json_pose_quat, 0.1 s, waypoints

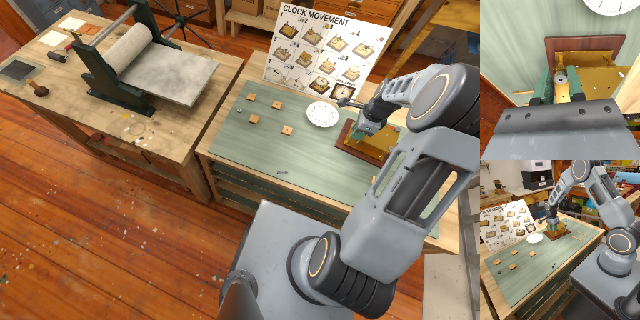R 544 -32 103, 0 0 -100, 100 1 0, 26. Base. Camera -3 191 729, 40 17 -90, 39 -92 0
{"arm": {"position": [0.544, -0.032, 0.103], "rotation": [0.002, -0.704, -0.710, 0.001], "gripper": 0.026}, "base": [0.000, 0.000, 0.000]}

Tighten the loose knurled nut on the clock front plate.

{"arm": {"rotation": [0.001, -0.296, -0.955, 0.001]}, "base": [0.001, 0.000, 0.000]}
